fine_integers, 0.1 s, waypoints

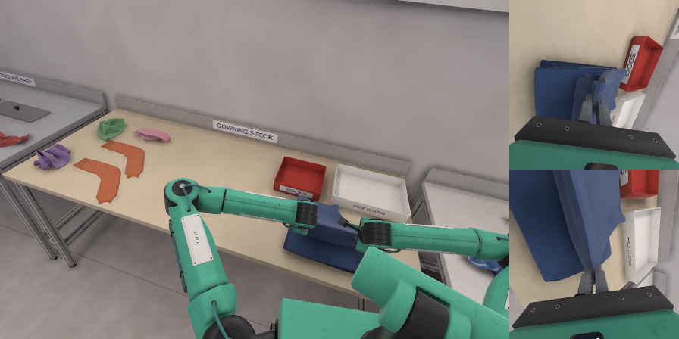R 542 -133 129, 60 -10 -79, 78 -15 61, 6. L 580 72 129, 61 -11 -79, 78 -14 62, 8. Base. Camera -124 216 901, 78 6 -62, 13 -99 7
54244,-13253,12909,19867,16559,5745,569,58033,7167,12925,19719,16515,5619,811,0,0,0

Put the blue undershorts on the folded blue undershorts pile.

53619,-13158,12122,19739,16488,5793,438,57409,7322,12177,19589,16462,5778,495,-32,-55,-2
